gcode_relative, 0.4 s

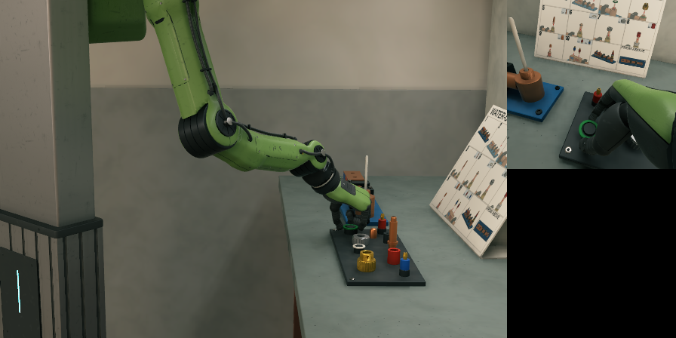R 467 -350 30, 34 26 -91, 61 -79 0, 19, tips 15 23 125, 15 70 126, 6 44 74, -10 40 66. Base. Camera -1057 -1385 560, 74 64 -22, 66 -75 1

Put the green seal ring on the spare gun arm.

G91 G1 X0.0 Y-0.2 Z7.9 A0.0 B0.0 C-0.5 S2.4
M100 (thumb) 1.1 14.1 -2.6
M100 (index) 2.0 -13.1 -3.4
M100 (middle) 0.1 -0.1 -4.2
M100 (ring) 0.0 0.1 -4.2
